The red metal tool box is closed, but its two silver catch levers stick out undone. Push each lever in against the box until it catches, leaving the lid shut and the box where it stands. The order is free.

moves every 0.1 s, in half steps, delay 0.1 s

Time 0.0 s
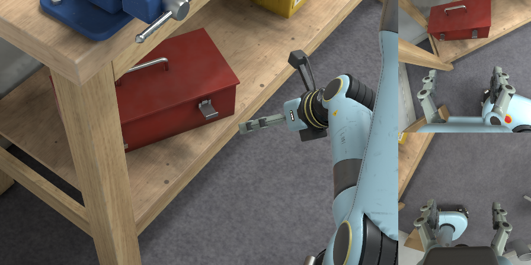C552 R668703563499600500599501513104e678672489 L530737445455578544587525543104e551672342

hold
R500506500 L500504500
R500520500e499522502 L501518498e500514500
R501544498498500499500e499544502 L501534498e497528501
R499572496496500499500e499558502 L501548498498500499500e499536502
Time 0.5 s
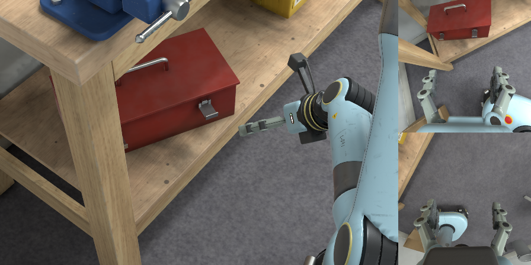C552 R668708563500600500599501513104e679677489 L530742445455578544587525543104e551674343

R499582496494500500500e500556500 L501552498e503536505
R500580494494500500500e500556500 L501550498e503536503
R502572494494500500500e500556500 L500544500e499534504
R502566494496500499500e499556502 L500540500e497532503
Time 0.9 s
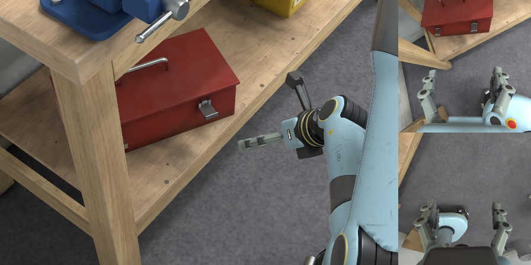C552 R668725562500600495599501513104e679689489 L530752444456578543587526543104e551682344

R502568494494500498500e500556500 L500540500e497532503
R500564494e499556502 L499538502e497532503
R500548494496500501500e499552504 L499526502502500501500e491526503
L499510502
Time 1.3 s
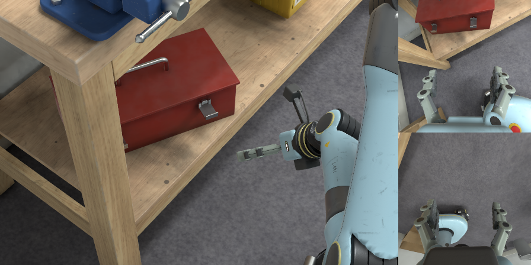C552 R668738561500600492599501513104e678701489 L530760445455578544587525543104e550688344

R500504500
hold
R501504498
hold
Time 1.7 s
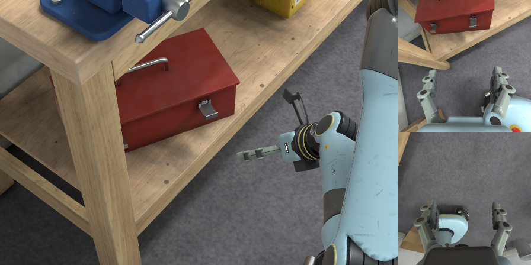C552 R668738561500600491599501513104e679701489 L530760445455578544587525543104e550689344

L499504504500500500460
L489524522505500497460
L478546543510498495460
L468562559514498494460
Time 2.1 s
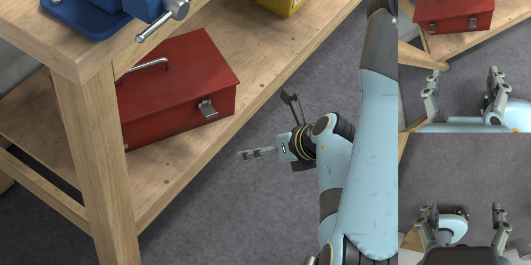C552 R668738561500600491599501513104e679701489 L527765449456577547587522544080e547693348

L466570567516498495460
L465572571516498495460
L465572571516498495460
L465574571517498493463
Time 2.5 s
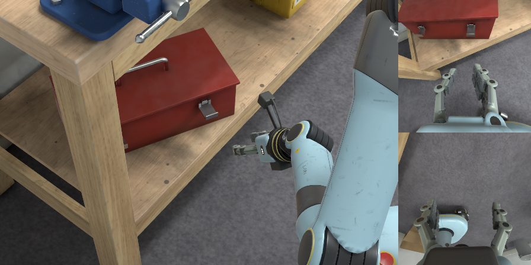C552 R668738561500600491599501513104e679701489 L519780464458572555586514548022e545705360

L465574571517500493500
L465572571517500493500
L466570567516498495500
L471562558514498494500
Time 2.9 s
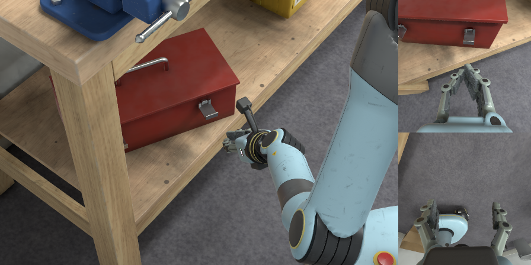C552 R668738561500600492599501513104e679701489 L511795479460567563586504550000e545715376

L480548544510500495500
L488526524505500497500
hold
hold
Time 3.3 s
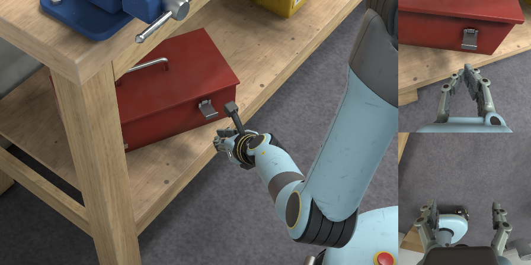C552 R668738561500600491599501513104e679701489 L508802485461564566586500551000e545718384

hold
L489508522
L478514541
L479512546
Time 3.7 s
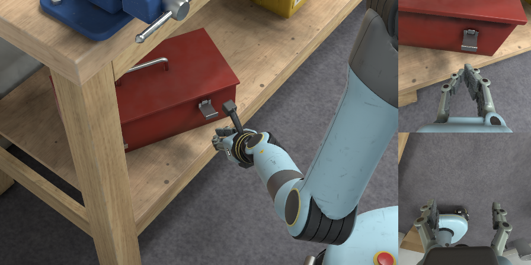C552 R668738561500600491599501513104e679701489 L506803490461564566586500551000e544720389

L485502535
L491486522
L494474511
L497464503
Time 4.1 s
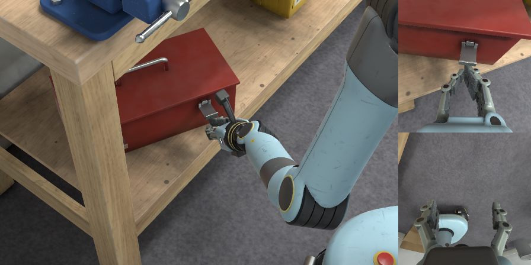C552 R668738561500600491599501513104e679701489 L504802495461565566586500551000e542720392

L496458505
L495458509
L494462511
L494470513
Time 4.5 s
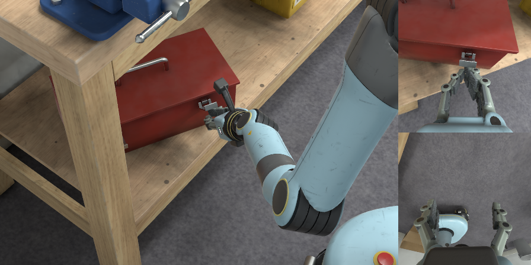C552 R668738561500600491599501513104e679701489 L503793496461565566586500551000e539718389

L494476513
L496484513
L497490510
hold
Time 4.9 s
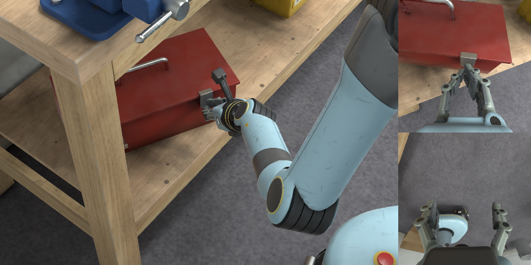C552 R668738561500600491599501513104e679701489 L502790499461565566586500551000e538718390

hold
hold
L501504471
L498510442
L485516428500498500500
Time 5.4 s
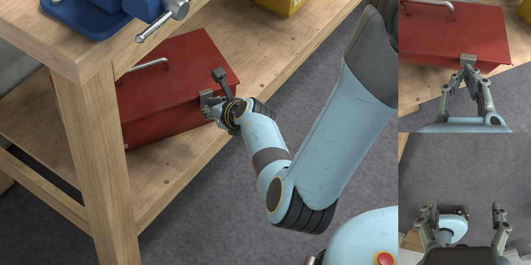C552 R668738561500600491599501513104e679701489 L502790495461565566586500551000e537716386

L471518434502494501500
L461520445502484501500
L453518457502472501500
L439518461501466503500
